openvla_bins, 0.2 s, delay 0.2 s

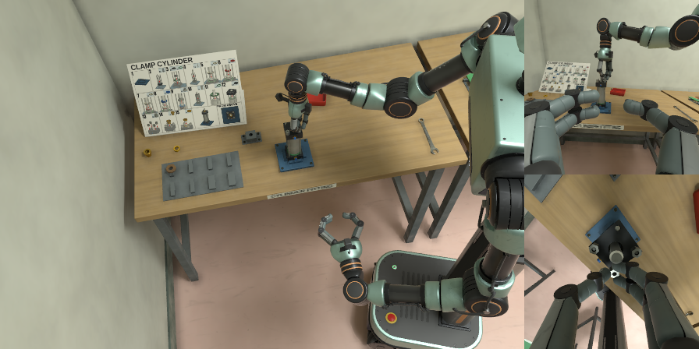R 128 -165 1606, 9 54 83, 47 -76 44, 1, tips 0 -9 145, 12 9 146, -12 9 147. L 222 118 1379, -17 -87 46, 98 -19 2, 29, tips 0 24 129, 12 -23 131, -12 -23 131. Base. Camera 2317, -9 -54 -84

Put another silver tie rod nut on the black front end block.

128 129 129 128 128 128 0 128 128 128 128 128 128 128 128 128 128 128 128 128 128 128 59 128 128 128 128 128 128 128 128 128 128 128 128
